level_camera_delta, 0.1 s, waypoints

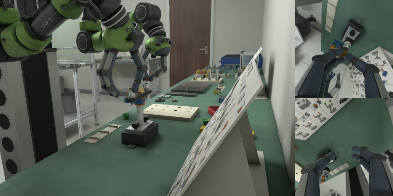R -57 104 556, 0 100 0, -80 0 -60, 40, tips 0 -29 145, 12 28 147, -12 28 147. L -1 109 798, -32 84 -44, 94 32 -8, 2, tips 0 13 144, 12 -9 147, -12 -4 145. Base. Camera 313, -1 23 97, 100 3 0

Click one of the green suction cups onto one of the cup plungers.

R500500499500500499501t500500500i500501500m500500500 L501500501487500507498t500497499i500505498m500500500 B500499500
